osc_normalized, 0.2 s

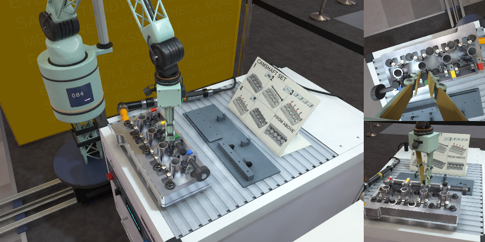R 753 199 195, 1 0 -100, -91 42 -1, 25. Camera 1572 -217 995, -67 39 -63, 50 87 0

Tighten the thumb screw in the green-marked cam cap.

[0.000, -0.002, -0.003, 0.002, 0.006, -0.477, 0.99]
